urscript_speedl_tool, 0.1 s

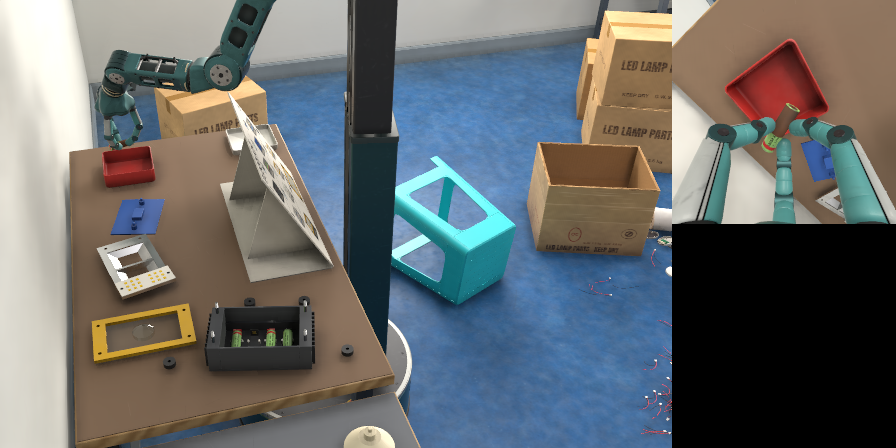R -556 1008 1765, 1 100 -1, 68 -1 -73, 19, tips 0 -21 152, 14 8 150, -14 8 151. Base. Camera 1117, 0 58 81, 100 0 0

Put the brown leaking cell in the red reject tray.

speedl(in_tool([0.035, -0.049, 0.071, -0.02, 0.06, 0.09]), a=5)
rq_move(247)
set_thumb([0.000, 0.000, 0.000])
set_index([0.000, 0.000, 0.000])
set_middle([0.000, 0.000, 0.000])
set_base([0.000, 0.000, 0.00])
